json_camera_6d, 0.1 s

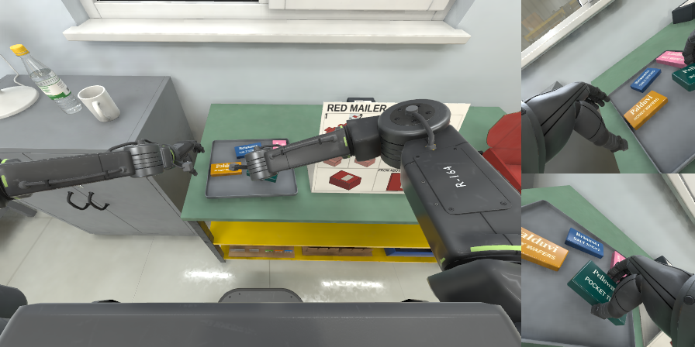R 10 -9 668, 0 54 84, 22 -82 52, 47, tips 14 8 105, 18 68 105, 3 67 105, -11 67 102, -23 65 92. L -200 -39 621, 19 44 88, -8 90 -43, 70, tips 12 2 104, 18 -81 105, 3 -81 106, -10 -81 102, -23 -82 89. Base. Head 0 54. Camera 1361, 0 -58 -81
{"right": {"position": [0.010, -0.009, 0.668], "rotation": [-0.975, -0.188, 0.118, 0.222, -0.823, 0.523], "gripper": 0.047, "thumb": [0.014, 0.008, 0.105], "index": [0.018, 0.068, 0.105], "middle": [0.003, 0.067, 0.105], "ring": [-0.011, 0.067, 0.102], "little": [-0.023, 0.065, 0.092]}, "left": {"position": [-0.200, -0.039, 0.621], "rotation": [0.977, -0.010, -0.211, -0.083, 0.899, -0.429], "gripper": 0.070, "thumb": [0.012, 0.002, 0.104], "index": [0.018, -0.081, 0.105], "middle": [0.003, -0.081, 0.106], "ring": [-0.010, -0.081, 0.102], "little": [-0.023, -0.082, 0.089]}, "base": [0.000, 0.000, 0.000], "head": [-0.001, 0.949]}

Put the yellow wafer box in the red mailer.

{"right": {"position": [0.038, -0.016, 0.635], "rotation": [-0.996, -0.093, 0.013, 0.086, -0.856, 0.509], "gripper": 0.032, "thumb": [0.013, 0.032, 0.101], "index": [0.018, 0.054, 0.103], "middle": [0.003, 0.061, 0.104], "ring": [-0.010, 0.064, 0.102], "little": [-0.023, 0.064, 0.092]}, "left": {"position": [-0.197, -0.040, 0.625], "rotation": [0.981, -0.010, -0.193, -0.077, 0.895, -0.439], "gripper": 0.071, "thumb": [0.012, 0.002, 0.104], "index": [0.018, -0.081, 0.105], "middle": [0.003, -0.081, 0.106], "ring": [-0.010, -0.081, 0.102], "little": [-0.023, -0.082, 0.089]}, "base": [0.000, 0.000, 0.000], "head": [-0.003, 0.948]}
